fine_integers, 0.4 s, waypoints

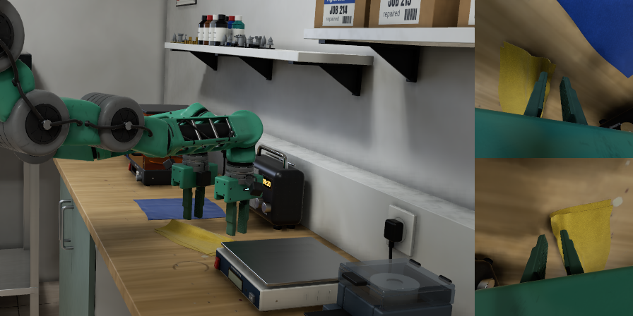R 558 63 25, 0 0 -100, -93 -37 0, 24. L 497 211 24, 0 0 -100, 93 37 0, 24. Base. Camera 22 -1280 460, 36 92 -17, 93 -36 6
55773,6252,2458,-25961,17613,-7,2438,49740,21063,2379,-17592,-25989,-21,2426,0,0,0

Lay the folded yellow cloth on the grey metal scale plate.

55931,6043,371,-26192,17272,-4,2438,49509,20724,324,-17252,-26215,-20,2426,1,-3,0
